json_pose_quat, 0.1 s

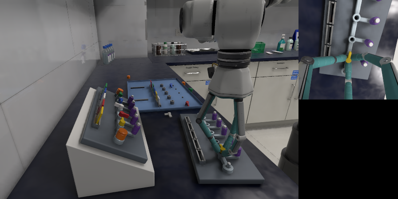R 551 102 45, -3 1 -100, -77 63 4, 7, tips 0 -10 198, 9 5 198, -7 4 198. Base. Camera 827 387 326, -29 -88 -38, -95 32 -2
{"arm": {"position": [0.551, 0.102, 0.045], "rotation": [0.013, 0.428, -0.904, -0.013], "gripper": 0.007, "thumb": [0.000, -0.010, 0.198], "index": [0.009, 0.005, 0.198], "middle": [-0.007, 0.004, 0.198]}, "base": [0.000, 0.000, 0.000]}

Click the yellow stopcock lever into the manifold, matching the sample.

{"arm": {"position": [0.552, 0.101, 0.046], "rotation": [0.014, 0.428, -0.904, -0.013], "gripper": 0.008, "thumb": [0.000, -0.011, 0.198], "index": [0.011, 0.006, 0.198], "middle": [-0.009, 0.005, 0.198]}}
